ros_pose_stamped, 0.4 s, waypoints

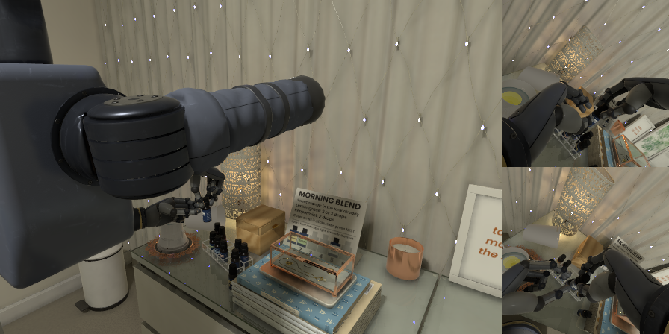R 443 41 203, -1 1 -100, 100 -6 -1, 13, tips 15 32 124, 24 60 125, 7 60 125, -10 43 56, -22 42 50. L 429 73 175, 44 -90 -7, -90 -44 -1, 12, tips 15 -34 124, 23 -62 125, 6 -61 125, -10 -41 62, -21 -40 56. Base. Camera -145 -527 545, 78 55 -28, 57 -82 -1
right_pose: {position: {x: 0.4432, y: 0.0415, z: 0.2028}, orientation: {x: -0.729, y: -0.685, z: -0.001, w: 0.009}}
right_gripper: {position: 0.0130}
right_thumb: {thumb_x: 0.0151, thumb_y: 0.0319, thumb_z: 0.1238}
right_index: {index_x: 0.0243, index_y: 0.0597, index_z: 0.1247}
right_middle: {middle_x: 0.0075, middle_y: 0.0601, middle_z: 0.1251}
right_ring: {ring_x: -0.0103, ring_y: 0.0431, ring_z: 0.0560}
right_little: {little_x: -0.0221, little_y: 0.0419, little_z: 0.0505}
left_pose: {position: {x: 0.4292, y: 0.0731, z: 0.1748}, orientation: {x: 0.617, y: -0.390, z: 0.581, w: 0.360}}
left_gripper: {position: 0.0124}
left_thumb: {thumb_x: 0.0150, thumb_y: -0.0338, thumb_z: 0.1239}
left_index: {index_x: 0.0232, index_y: -0.0615, index_z: 0.1255}
left_middle: {middle_x: 0.0059, middle_y: -0.0610, middle_z: 0.1251}
left_ring: {ring_x: -0.0102, ring_y: -0.0407, ring_z: 0.0616}
left_little: {little_x: -0.0213, little_y: -0.0398, little_z: 0.0559}
base: {forward: 0.0000, left: 0.0000, turn_left: 0.000}

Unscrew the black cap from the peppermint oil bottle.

right_pose: {position: {x: 0.4433, y: 0.0408, z: 0.2028}, orientation: {x: -0.730, y: -0.684, z: -0.001, w: 0.009}}
right_gripper: {position: 0.0006}
right_thumb: {thumb_x: 0.0180, thumb_y: 0.0579, thumb_z: 0.1138}
right_index: {index_x: 0.0212, index_y: 0.0473, index_z: 0.1207}
right_middle: {middle_x: 0.0056, middle_y: 0.0460, middle_z: 0.1183}
right_ring: {ring_x: -0.0104, ring_y: 0.0434, ring_z: 0.0559}
right_little: {little_x: -0.0216, little_y: 0.0419, little_z: 0.0504}
left_pose: {position: {x: 0.4224, y: 0.0874, z: 0.1755}, orientation: {x: 0.617, y: -0.390, z: 0.581, w: 0.360}}
left_gripper: {position: 0.0456}
left_thumb: {thumb_x: 0.0153, thumb_y: -0.0168, thumb_z: 0.1249}
left_index: {index_x: 0.0239, index_y: -0.0768, index_z: 0.1260}
left_middle: {middle_x: 0.0059, middle_y: -0.0770, middle_z: 0.1257}
left_ring: {ring_x: -0.0102, ring_y: -0.0406, ring_z: 0.0647}
left_little: {little_x: -0.0213, little_y: -0.0388, little_z: 0.0589}
